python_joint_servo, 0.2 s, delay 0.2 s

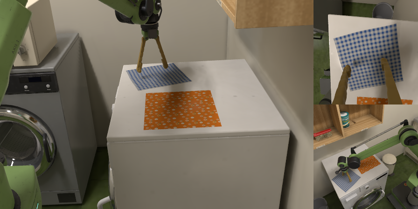R joints -61 42 120 -1 90 -45, 455 726 889, 0 0 -100, 96 28 0, 96. Torso joints 180. Camera 501 -600 1414, -2 89 -46, 100 0 -5
arm.servo_j([-1.061, 0.729, 2.090, -0.018, 1.566, -0.792])
arm.gripper.move(0.096)
torso.move(0.180)

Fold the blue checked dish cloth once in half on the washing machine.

arm.servo_j([-1.067, 0.739, 2.085, -0.015, 1.561, -0.809])
